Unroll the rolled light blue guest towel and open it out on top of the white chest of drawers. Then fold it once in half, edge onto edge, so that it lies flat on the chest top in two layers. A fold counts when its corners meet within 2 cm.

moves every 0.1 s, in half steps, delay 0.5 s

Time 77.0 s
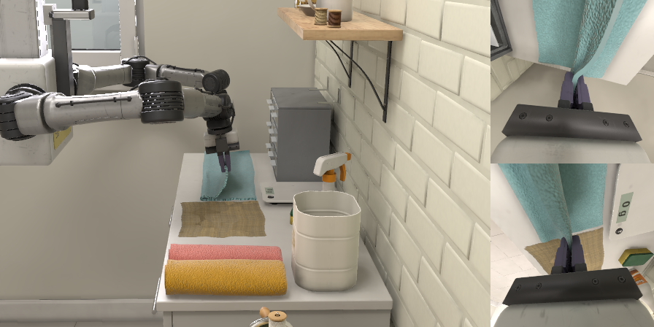C517 R491649714516599500599484504005e454585640 L486650824516599500401516496004e405603858

hold
hold
L500502500
R509508501 L507508500
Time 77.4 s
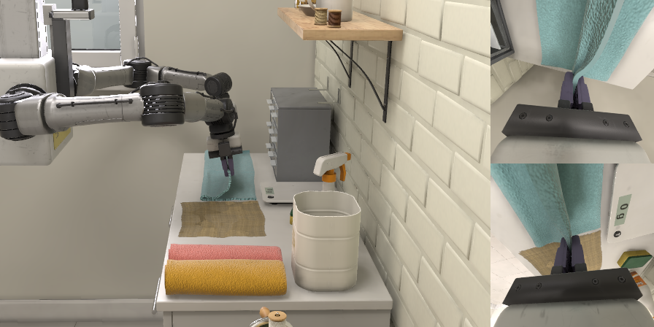C517 R492651714517599500598483504005e454586640 L487651824517599501402517496004e405603858

R520520502 L519518500
R533536503e507518523 L533532499
R540544503 L542542500
R537548501 L537546501
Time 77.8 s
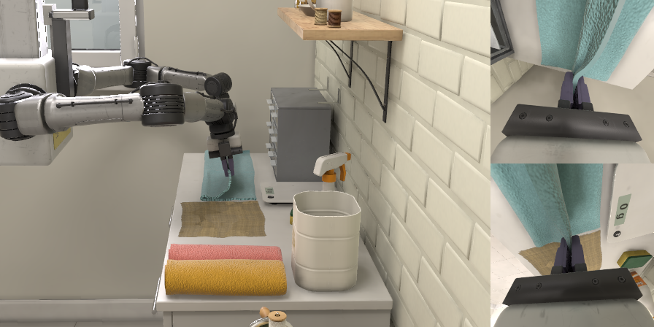C517 R492651714517599500598483504005e454586640 L487651824517599501402517496004e405603858

R528544500 L528542500e522512483
R516534500 L516532500e513506489
R509520501 L507520500
R503510502 L502510501
